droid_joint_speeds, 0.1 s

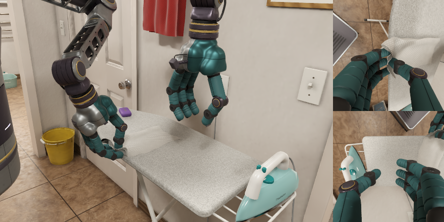R joints -12 70 23 80 -52 54 -72, 691 189 1100, 1 0 -100, -70 71 0, 50, tips 0 -40 232, 37 38 235, 0 38 234, -37 38 234. L joints 60 84 32 140 28 -90 141, 401 279 904, 29 30 -91, 64 64 41, 0, tips 0 14 233, 37 -5 233, 0 -14 236, -37 -4 233. Torso joints 379. Camera 611 -591 1427, -2 92 -38, 100 4 4

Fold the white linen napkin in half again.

[0.00, 0.00, 0.00, 0.00, 0.00, 0.00, 0.00, 0.75, 0.000, 0.000, 0.000, 0.000, 0.000, 0.000, 0.000, 0.000, 0.000, 0.000, 0.000, 0.000, 0.00, 0.00, 0.00, 0.00, 0.00, 0.00, 0.00, 1.00, 0.000, 0.000, 0.000, 0.000, 0.000, 0.000, 0.000, 0.000, 0.000, 0.000, 0.000, 0.000, 0.000]
